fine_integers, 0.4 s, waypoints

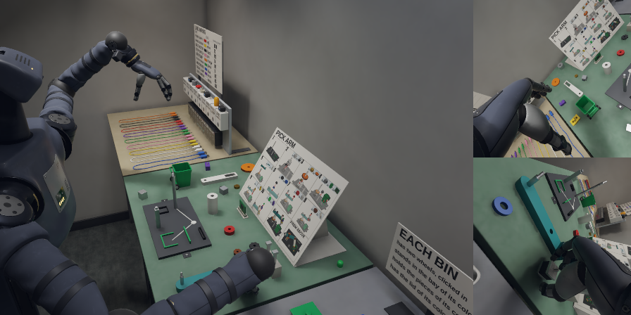R 595 -181 24, 33 16 -93, -44 90 0, 29, tips 15 16 124, 15 77 125, 6 43 74, -10 40 66, -21 39 59. L 360 438 362, 0 0 -100, -100 10 0, 96, tips 15 12 123, 21 -106 124, 4 -106 125, -13 -107 122, -28 -104 102. Base. Camera 426 -872 788, 17 87 -47, 98 -18 1
59513,-18099,2445,-6235,27008,1225,2901,1523,1626,12450,1524,7704,12512,605,4349,7420,-987,4018,6618,-2144,3892,5950,36047,43766,36236,-21081,23271,34,9600,1503,1201,12308,2109,-10568,12423,398,-10621,12529,-1254,-10690,12154,-2814,-10437,10222,0,0,0

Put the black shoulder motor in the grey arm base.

59518,-18121,2466,-6234,27007,1223,1731,1524,2422,12452,1535,6949,12512,679,4358,7446,-993,3979,6555,-2130,3892,6010,36050,43765,36236,-21081,23272,33,9600,1501,1197,12309,2112,-10565,12424,397,-10619,12530,-1256,-10691,12154,-2816,-10436,10223,2,0,-2
